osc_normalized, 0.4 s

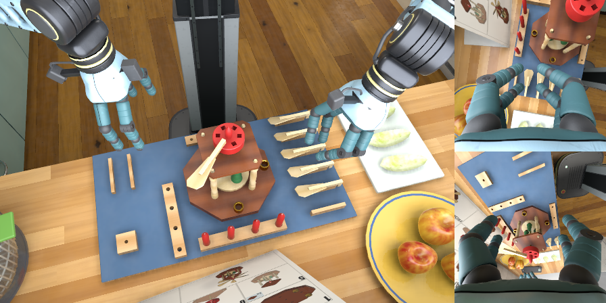R 509 -138 243, 3 17 -98, -99 14 0, 99, tips 19 -58 131, 19 58 131, -19 58 131, -19 -58 131. L 576 189 209, 16 -44 -88, -94 -34 -1, 20, tips 19 18 131, 19 -18 131, -19 -18 131, -19 18 131. Base. Camera 886 -4 738, -51 4 -86, 8 100 0

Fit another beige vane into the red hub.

[0.000, 0.002, 0.000, 0.000, 0.000, 0.000, -0.77, 0.000, 0.000, 0.000, 0.000, 0.000, 0.000, 0.000, 0.000, 0.000, 0.000, 0.000, 0.000, -0.010, 0.173, -0.336, 0.003, 0.011, -0.164, 0.65, 0.000, 0.000, 0.000, 0.000, 0.000, 0.000, 0.000, 0.000, 0.000, 0.000, 0.000, 0.000, 0.000, 0.000, 0.000]
